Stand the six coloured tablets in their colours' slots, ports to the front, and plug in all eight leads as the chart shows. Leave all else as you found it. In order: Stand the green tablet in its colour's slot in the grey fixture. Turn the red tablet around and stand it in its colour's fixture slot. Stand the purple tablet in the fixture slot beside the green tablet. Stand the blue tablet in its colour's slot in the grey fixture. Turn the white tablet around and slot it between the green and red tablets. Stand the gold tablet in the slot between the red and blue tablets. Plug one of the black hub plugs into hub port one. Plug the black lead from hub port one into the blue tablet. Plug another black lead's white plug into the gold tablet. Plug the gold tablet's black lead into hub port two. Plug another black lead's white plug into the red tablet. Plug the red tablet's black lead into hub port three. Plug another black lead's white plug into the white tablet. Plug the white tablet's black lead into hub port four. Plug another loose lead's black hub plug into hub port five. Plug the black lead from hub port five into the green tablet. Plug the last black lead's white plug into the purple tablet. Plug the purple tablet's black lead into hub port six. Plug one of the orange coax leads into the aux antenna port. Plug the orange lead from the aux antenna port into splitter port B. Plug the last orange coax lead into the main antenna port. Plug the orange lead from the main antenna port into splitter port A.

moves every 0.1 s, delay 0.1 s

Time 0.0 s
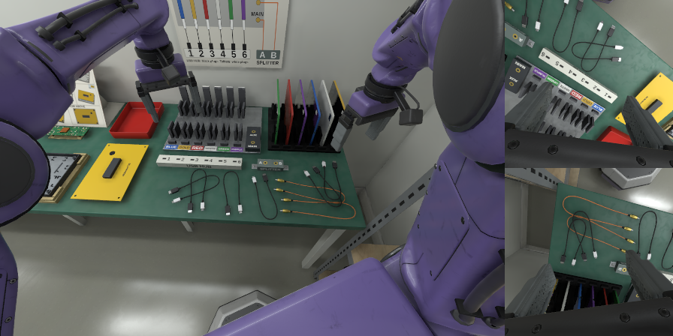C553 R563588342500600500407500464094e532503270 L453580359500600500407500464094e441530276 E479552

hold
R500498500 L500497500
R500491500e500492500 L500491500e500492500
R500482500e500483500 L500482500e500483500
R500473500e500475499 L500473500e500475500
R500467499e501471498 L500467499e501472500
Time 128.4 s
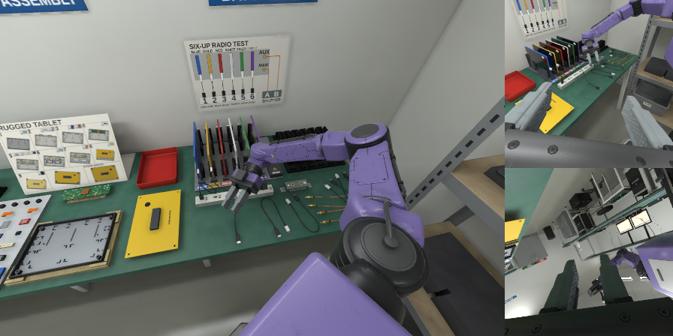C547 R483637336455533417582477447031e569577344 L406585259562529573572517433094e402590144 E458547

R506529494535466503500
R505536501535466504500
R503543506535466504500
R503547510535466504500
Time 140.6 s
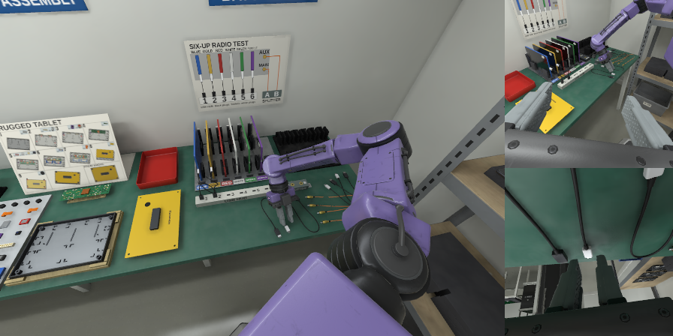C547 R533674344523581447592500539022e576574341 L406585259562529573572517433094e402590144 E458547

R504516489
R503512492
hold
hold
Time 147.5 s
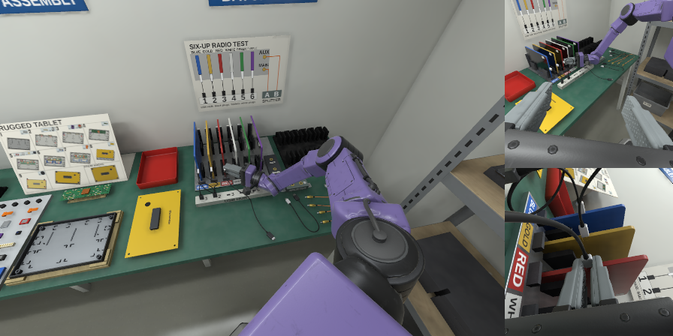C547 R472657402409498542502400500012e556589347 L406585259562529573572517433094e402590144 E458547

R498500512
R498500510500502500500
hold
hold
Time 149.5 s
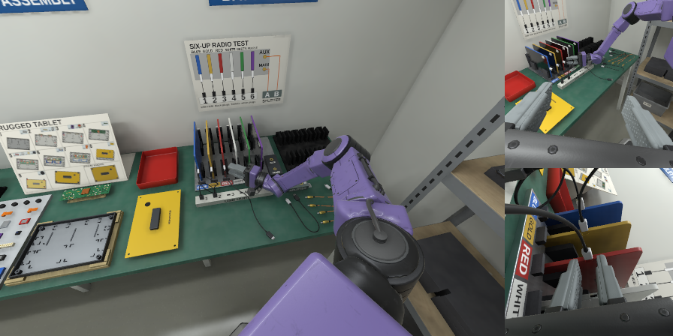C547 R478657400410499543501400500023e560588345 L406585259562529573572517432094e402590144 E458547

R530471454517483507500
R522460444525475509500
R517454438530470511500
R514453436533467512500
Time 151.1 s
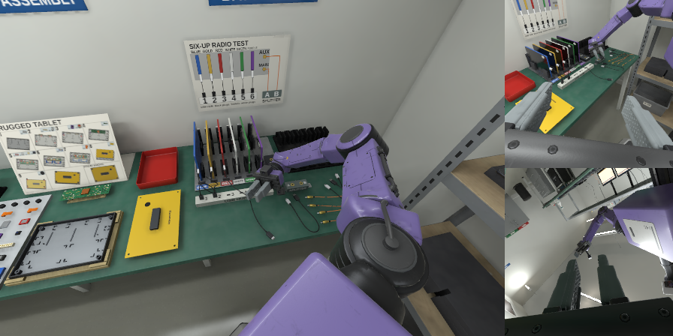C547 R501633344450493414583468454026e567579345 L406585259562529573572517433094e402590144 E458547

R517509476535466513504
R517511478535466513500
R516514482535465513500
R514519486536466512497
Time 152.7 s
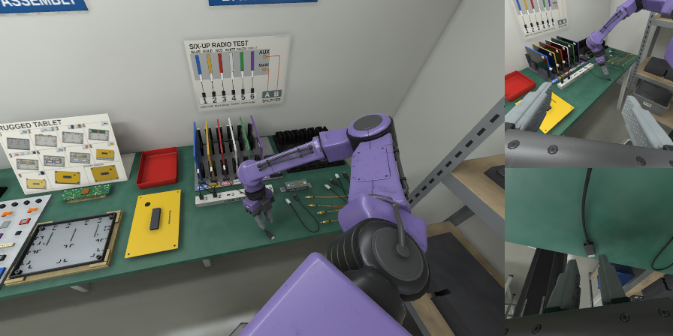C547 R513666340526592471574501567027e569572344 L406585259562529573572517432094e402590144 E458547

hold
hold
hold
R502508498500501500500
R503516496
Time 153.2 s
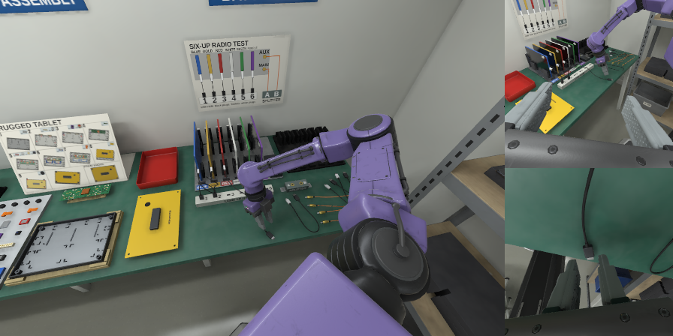C547 R513667340526593472573500568027e570572344 L406585259562529573572517433094e402590144 E458547

R506523494
R507526493
R507525494
R506522494
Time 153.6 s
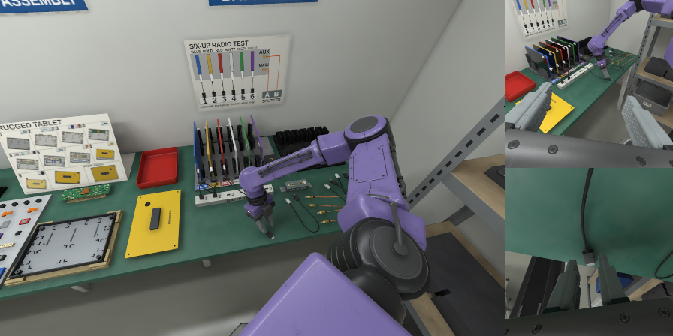C547 R514672339526593472574500567027e568573345 L406585259562529573572517433094e402590144 E458547

R504517495
R503512496
R502507497
hold
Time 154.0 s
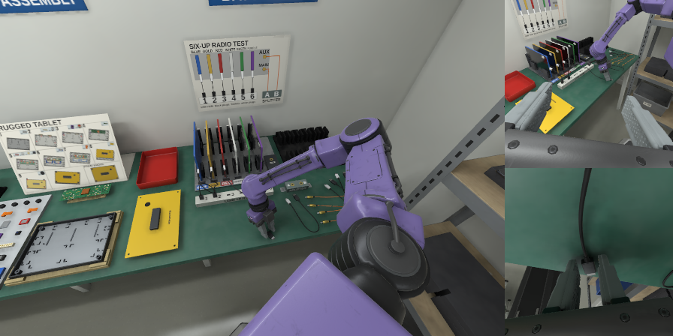C547 R516678337526593472574500567027e567575345 L406585259562529573572517433094e402590144 E458547

hold
R500500500500500500473
R500500500
hold
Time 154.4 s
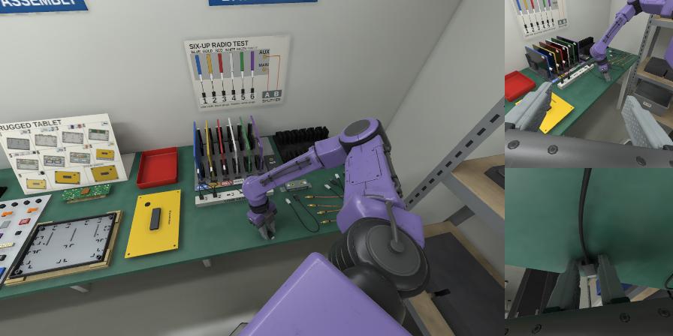C547 R516679337525593472574500567025e567575345 L406585259562529573572517433094e402590144 E458547

hold
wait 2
R500494500
R499487501501501500500
R495478505505502502500
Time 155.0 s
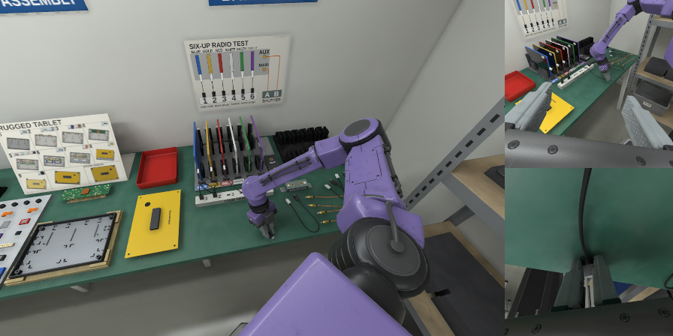C547 R516679337525593472574500567016e567575345 L406585259562529573572517433094e402590144 E458547

R489474509510503505500
R482478517517505509500e519494493
R475485524524507512500e516498493 Le500500500
R470491529528509514500
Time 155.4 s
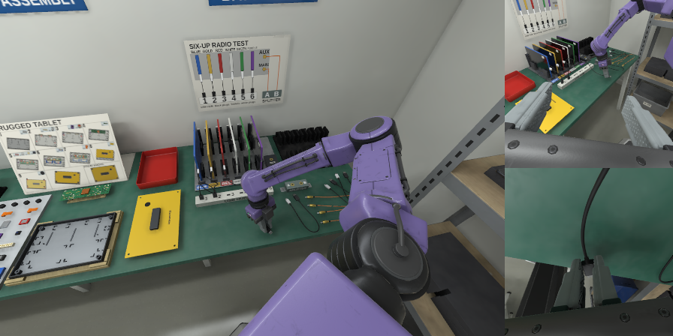C547 R513672340519597482577497564016e571573343 L406585259562529573572517432094e402590144 E458547

R467492532531510516500
R466492533532510517500
R466491533533510517500
R466490533533510517500
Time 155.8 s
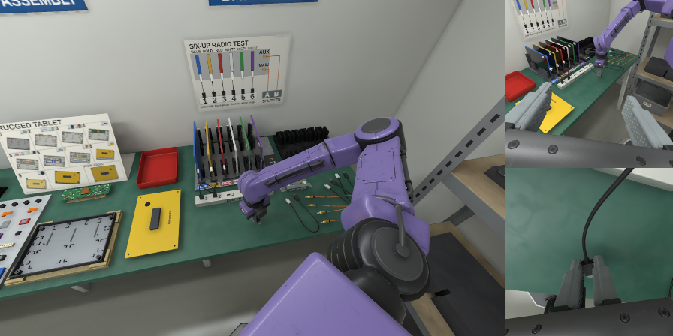C547 R503669350504599513584490554016e574573342 L406585259562529573572517432094e402590144 E458547

R466489533534510517500
R467489533534510517500e481508507
R467488532534510518500
R467487530533509518500
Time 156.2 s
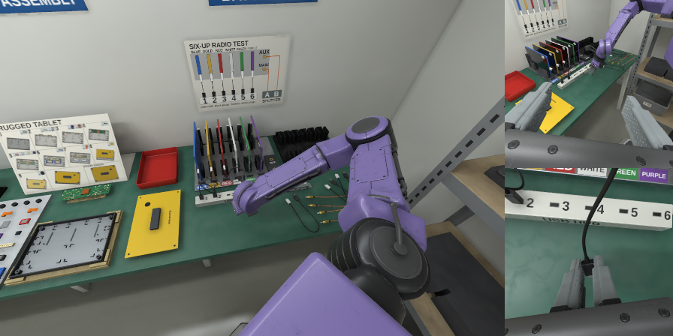C547 R492666361490586551592488538015e568574345 L406585259562529573572517433094e402590144 E458547

R466487529533509518500
R466486529533509517500
R467487529532509517500
R470492527529509515500
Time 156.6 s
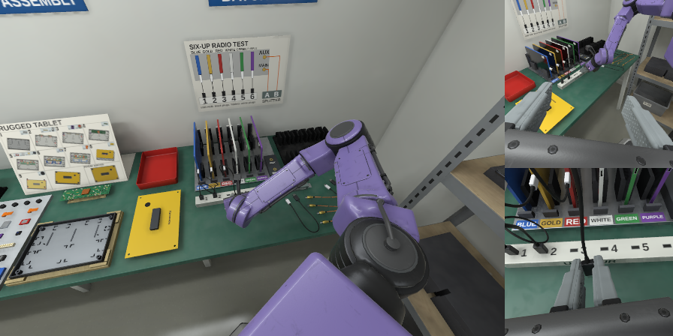C547 R483663370484565575596493527015e560578347 L406585259562529573572517433094e402590144 E458547

R476498524525507513500e462526501
R483506519517505509500e472524499
R490512514
R494511509505501502500
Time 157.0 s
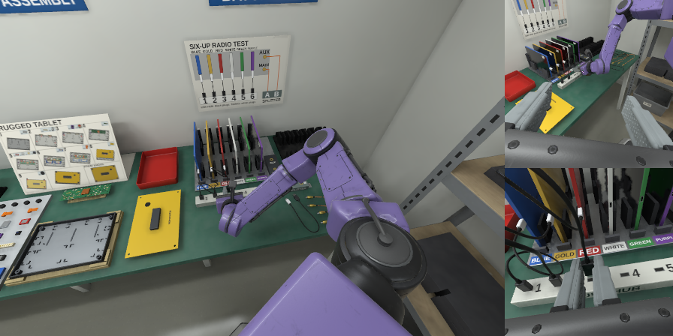C547 R476662377483542589598500519015e548584348 L406585259562529573572517433094e402590144 E458547

hold
hold
hold
hold
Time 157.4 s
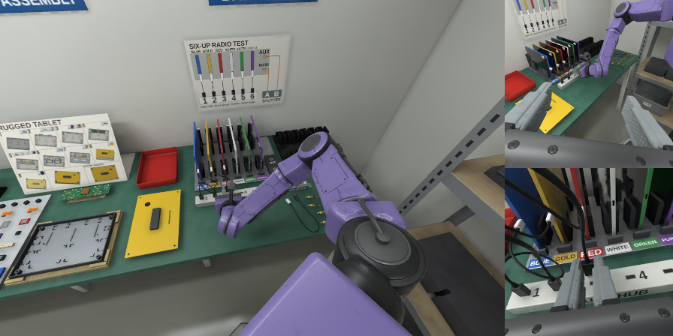C547 R475664379483539590598500518015e545587348 L406585259562529573572517433094e402590144 E458547

hold
R501502499
R501504498499500500500
R502506498
R501506498
R501506498
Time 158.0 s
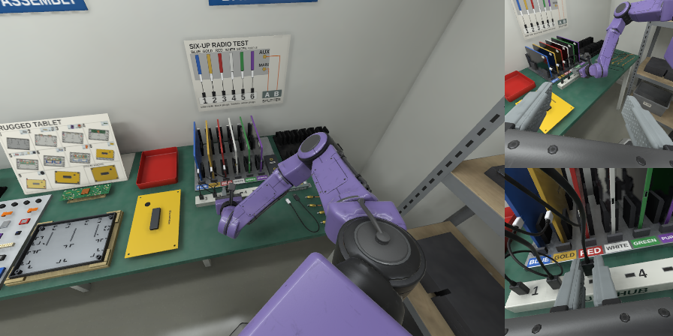C547 R476665378483540590598500518015e544587348 L406585259562529573572517433094e402590144 E458547

R501506498
R501507499
R501507499
R501507500
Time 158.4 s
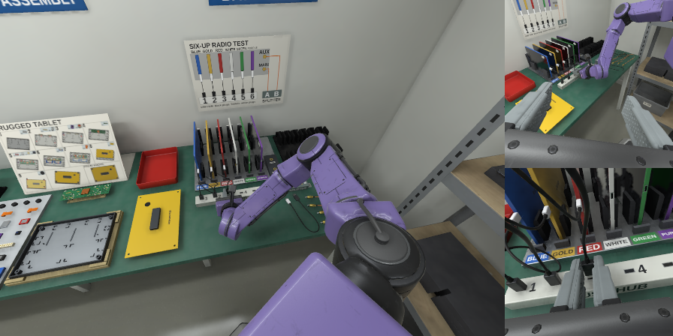C547 R476667378483540590598500518015e544588347 L406585259562529573572517433094e402590144 E458547

R501507499499499500500
R501508499
R501509499
R501510499
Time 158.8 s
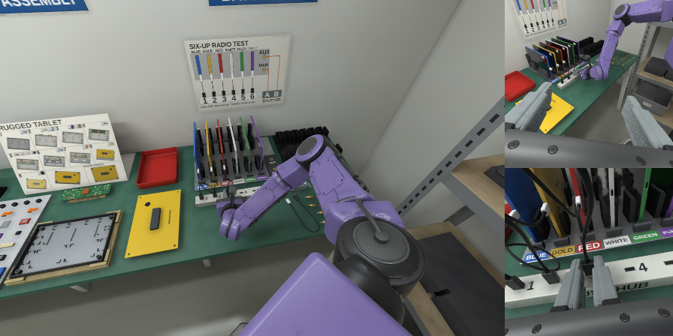C547 R476668378482539590598501519015e543589348 L406585259562529573572517433094e402590144 E458547

R501511499
R501511499
hold
hold
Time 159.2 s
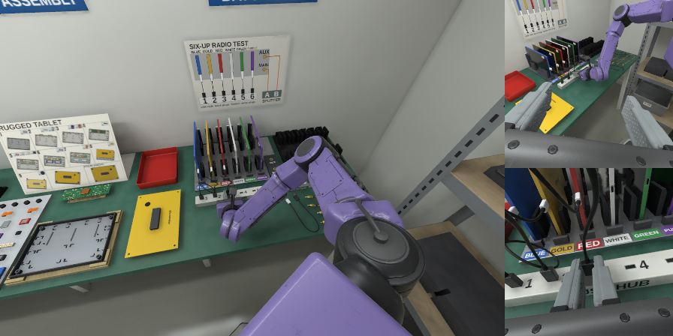C547 R476670378482539591598501519015e542590348 L406585259562529573572517433094e402590144 E458547

hold
hold
R501504499
R501500500497500500515
R501500500497500500511
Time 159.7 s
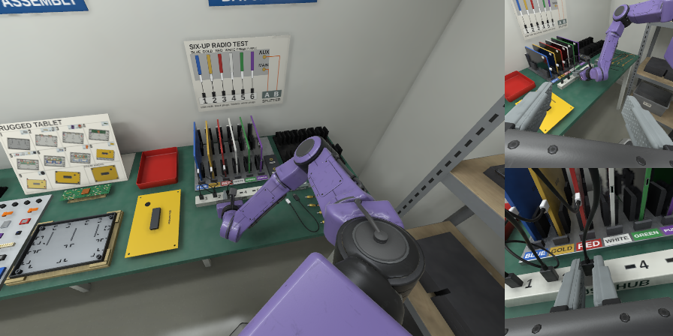C547 R476670378482538591598501519015e542590348 L406585259562529573572517433094e402590144 E458547

hold
hold
R500498499
hold
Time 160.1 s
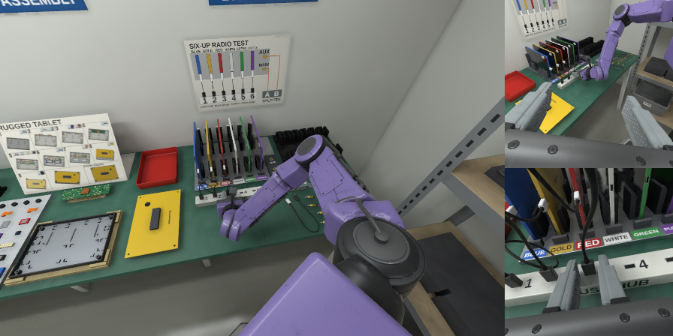C547 R476670378482540590598501519026e543589347 L406584259562529573572517433094e402590144 E458547

hold
hold
hold
hold
R502495491
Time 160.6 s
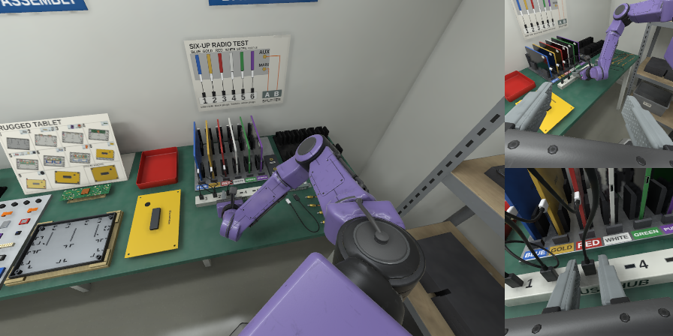C547 R476669378482540590598501519026e543589347 L406585259562529573572517433094e402590144 E458547

R504491481e508503499
R508485468499502501500
R513483461497504504500
R520487467492510511500
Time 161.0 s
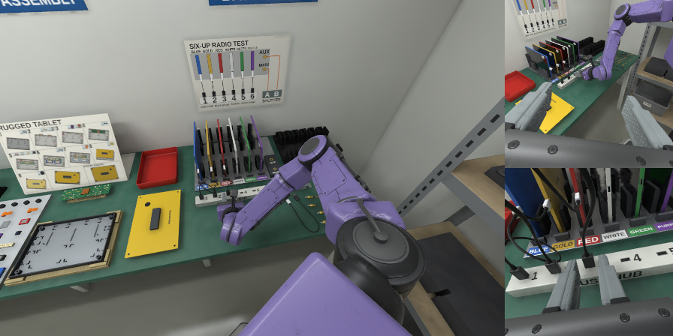C547 R478666370483541589598502518026e546590347 L406585259562529573572517432094e402590144 E458547

R528493479487517519500
R534499491483524526500
R538502498481528530500e542495494
R539504500480531532500e545493492
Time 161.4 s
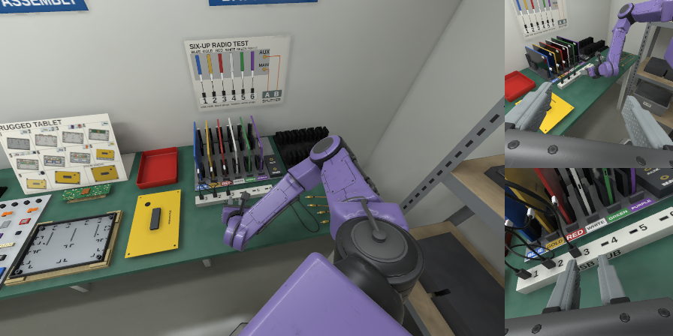C547 R486664365489550586597522499026e553589347 L406585259562529573572517432094e402590144 E458547

R539503501481532533500e547490490
R538503501482532533500e545488488
R538503501483533533503e545486486
R538504501484533532500e544487483
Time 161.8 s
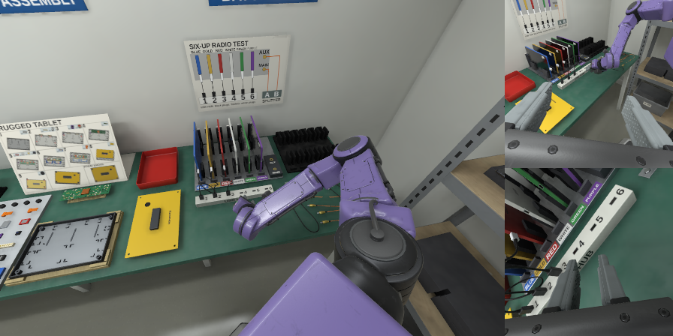C547 R497666365496564577578550462028e566587344 L406585259562529573572517432094e402590144 E458547

R537504502484534533493
R536504501485534533500
R536503502486535533500
R535502501487535532500
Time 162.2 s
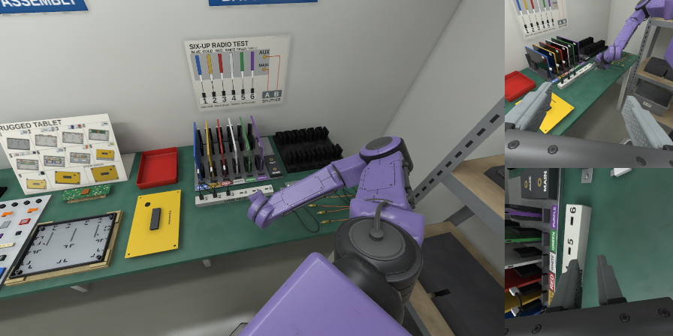C547 R509667365497575566538562431023e580583338 L406585259562529573572517432094e402590144 E458547

R535502501488536532500
R535501502488536532500
R536501503489536532500
R536500504489536532500
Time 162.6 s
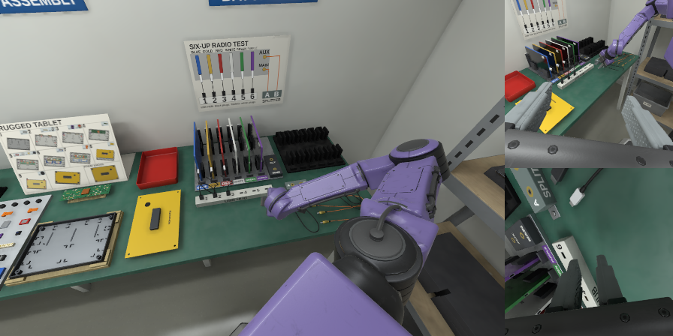C547 R520668366494582557488556418023e592578330 L406585259562529573572517432094e402590144 E458547

R535500504490535533500
R534500503490535533500
R534500503491535533500
R533500502491534531500
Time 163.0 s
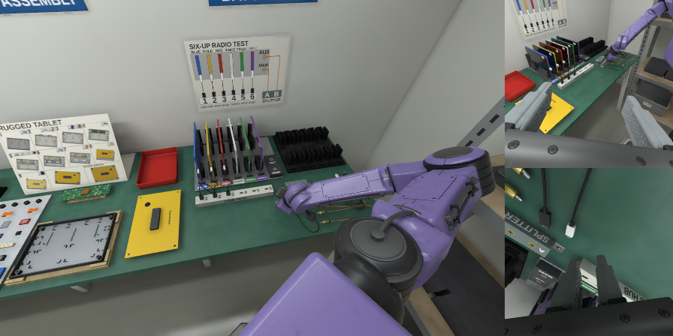C547 R530668367485584552441535427023e602573319 L406585259562529573572517432094e402590144 E458547

R531499503492531529500e519490465
R526500502494525524500
R519500502495519518500
R512500502497512511500
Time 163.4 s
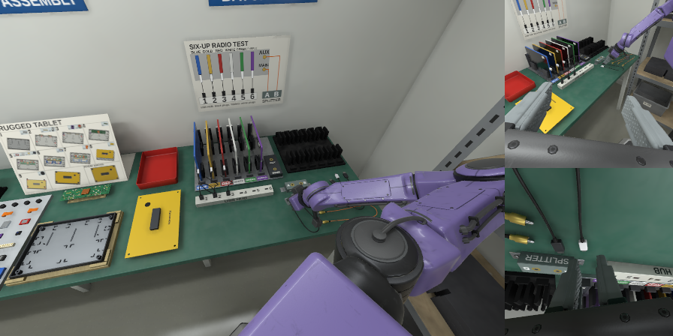C547 R540668368476582552413506451022e609570306 L406585259562529573572517432094e402590144 E458547

hold
hold
hold
hold
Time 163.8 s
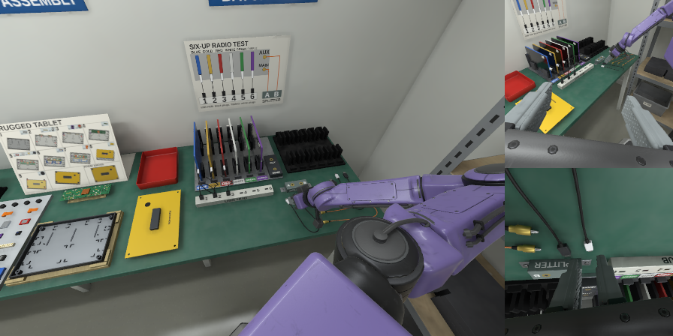C547 R542668368475582552410501456022e610570304 L406585259562529573572517433094e402590144 E458547

R498507503
R496515507500499501500
R494521511
R493523513
R492521513
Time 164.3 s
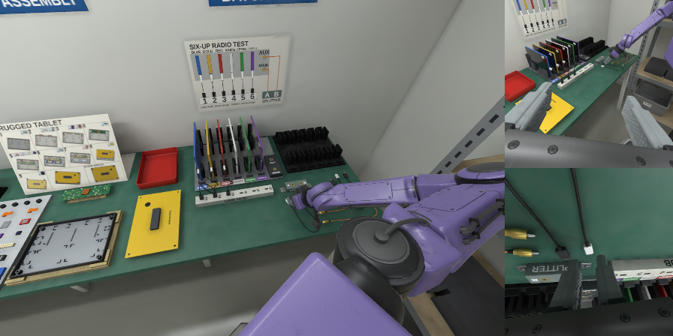C547 R541671370474582552411500455022e609572307 L406585259562529573572517433094e402590144 E458547

R493519512
R494515510
R496510507
R498506504
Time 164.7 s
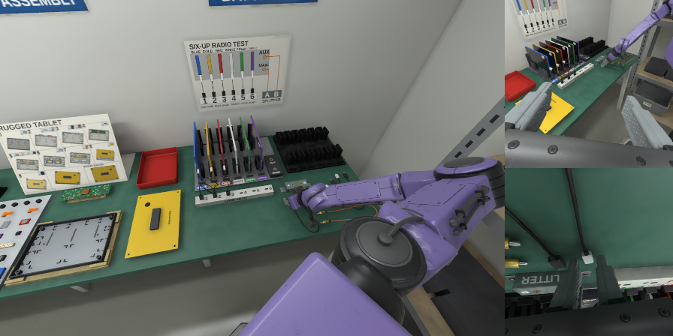C547 R538678374474582552411500455022e605575315 L406585259562529573572517433094e402590144 E458547

hold
hold
R500500500500500500477
hold
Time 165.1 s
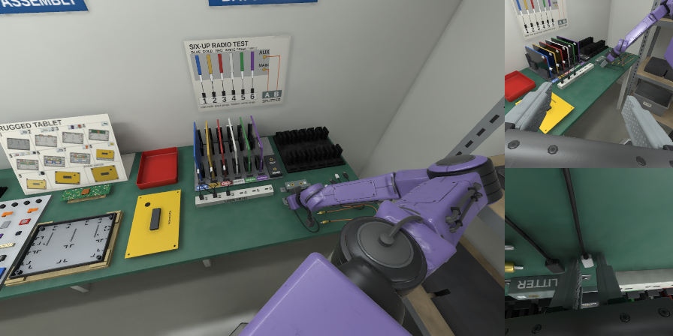C547 R538679375474582552411500455022e604575315 L406585259562529573572517433094e402590144 E458547

hold
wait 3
R500492500
R499484500499500500500
R496473502494501498500
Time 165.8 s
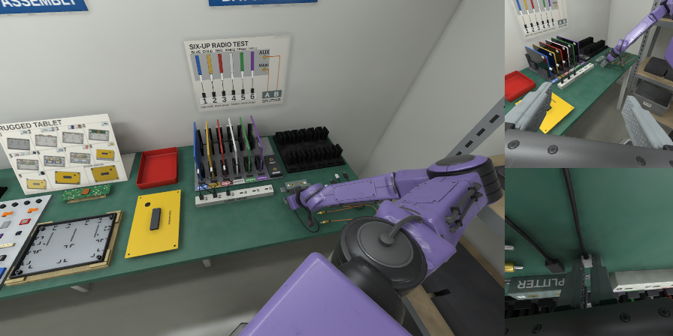C547 R538678375474582552411500455012e604575315 L406585259562529573572517433094e402590144 E458547

R492466504487501497500
R487465505479502495500
R482468504473501495500
R476472502467500497500
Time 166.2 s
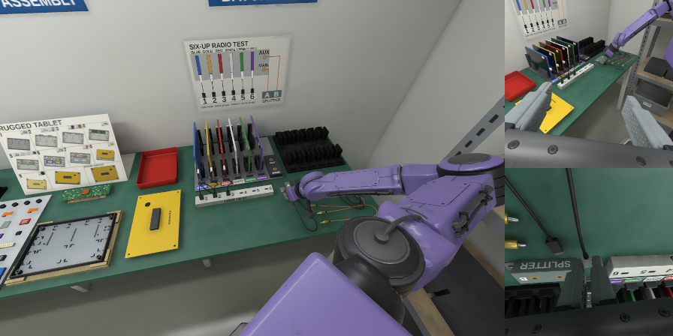C547 R537670376477587544410498457011e605572314 L406585259562529573572517433094e402590144 E458547

R472475501463499501500
R468477501460498506500
R466479501460498512500
R465482502462499518500
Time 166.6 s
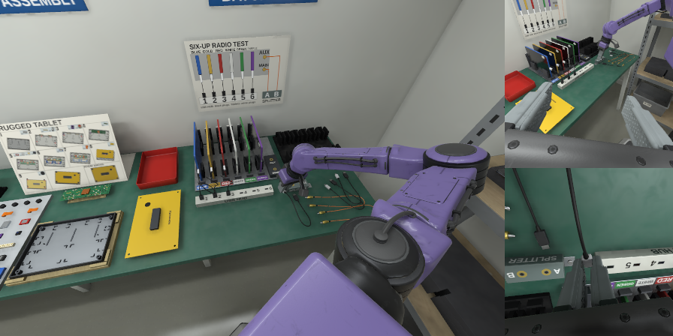C547 R530662377479597511409485461011e600573322 L406585259562529573572517433094e402590144 E458547

R464485504465500523500
R463487506470502528500
R463487509474505531500
R464487511479509534500
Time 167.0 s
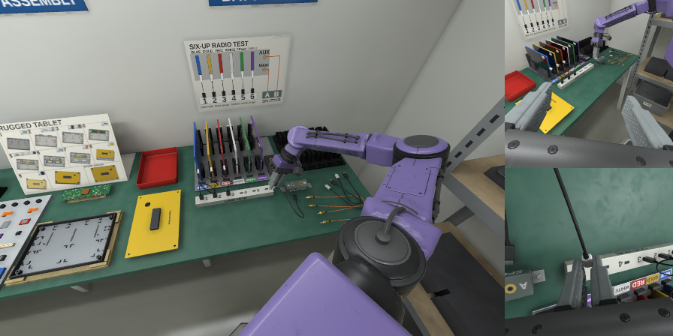C547 R520657377460588474416453472011e590576332 L406585259562529573572517433094e402591144 E458547

R465487512484512536500
R467488513489516536500
R469489515493519536500
R471492517497523535500
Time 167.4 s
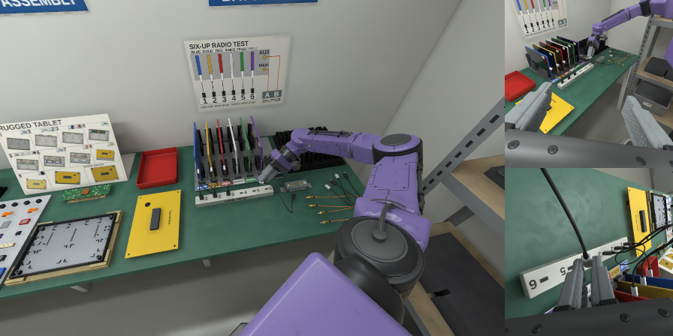C547 R509654381429561464437422492011e583579336 L406585259562529573572517433094e402590144 E458547

R472495518500526533500e500517498
R474500520503529530500
R476504520504531527500
R479508520506534523500
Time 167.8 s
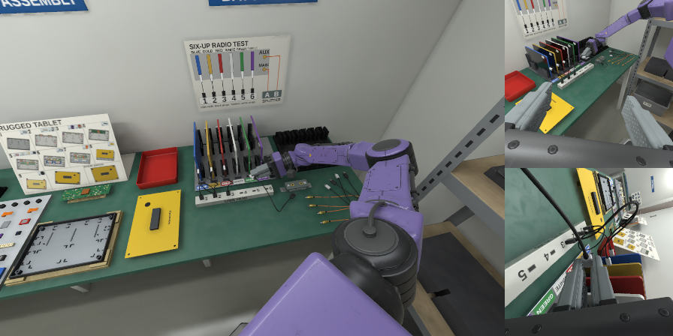C547 R499651386406530484469405504011e583584336 L406585259562529573572517433094e402590144 E458547

R481512520507536519500
R482515520507535514500
R482516520506532511500
R483514520504525507500
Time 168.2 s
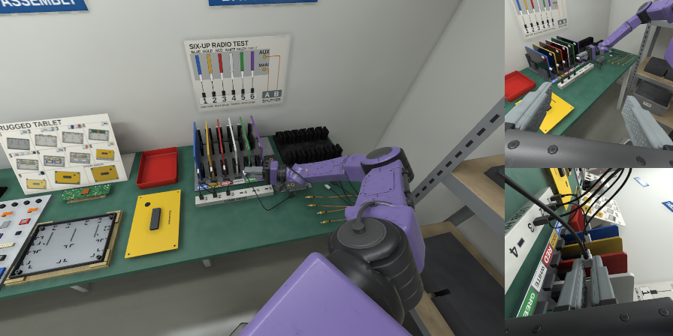C547 R493654392402507519493400504011e582589336 L406585259562529573572517433094e402590144 E458547

R484510521502516504500
R487505517501509502500
R491502511
hold
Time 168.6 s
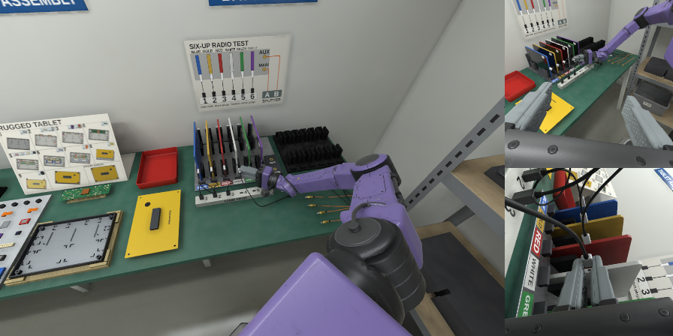C547 R488657399408500540500400501011e577595336 L406585259562529573572517433094e402590144 E458547

hold
hold
hold
R500500501
R499500503500500499500
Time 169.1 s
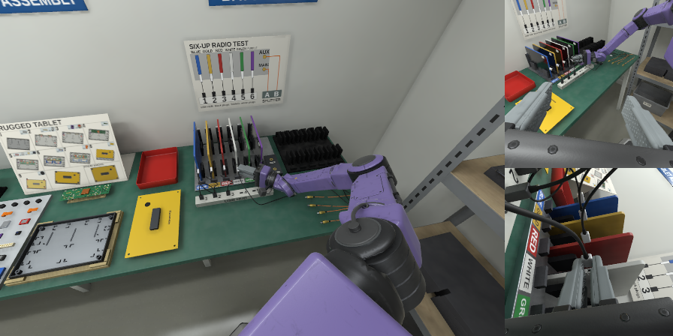C547 R487657400409500541501400500011e576596337 L406585259562529573572517433094e402590144 E458547

R498500505
R498500506
R498500507500501500500
R498500508
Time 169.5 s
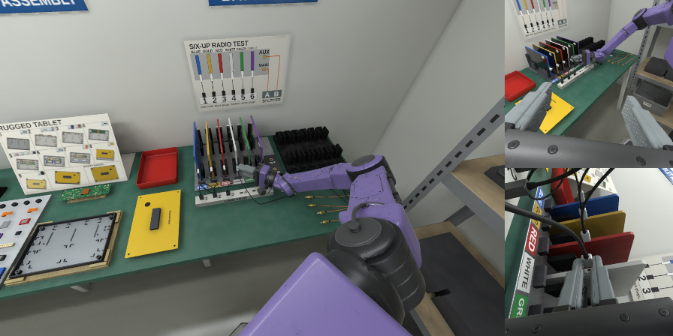C547 R486657401409500541500400500011e576596337 L406585259562529573572517433094e402590144 E458547

R498500508
R497500508
R498500507
R498500508
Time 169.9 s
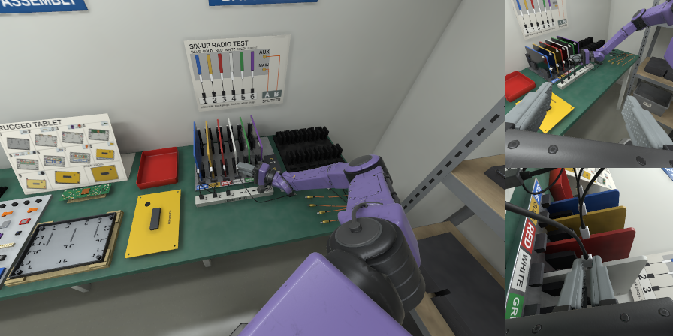C547 R486657404409500542500400500011e574597337 L406585259562529573572517433094e402590144 E458547

R498500508
R498500510
R498499511
R498499513
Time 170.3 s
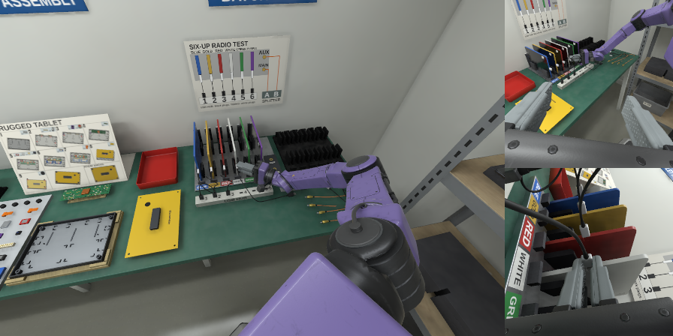C547 R485657405409500541500400500011e573598339 L406585259562529573572518433094e402590144 E458547

R498500512
R500501502500500500500
R500501502500502500500
hold
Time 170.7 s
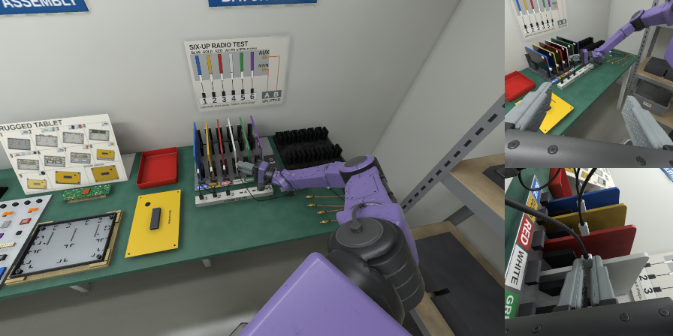C547 R485657406408500540500400500011e572598339 L406585259562529573572518433094e402590145 E458547

hold
R499501502
hold
R500501501500500500500
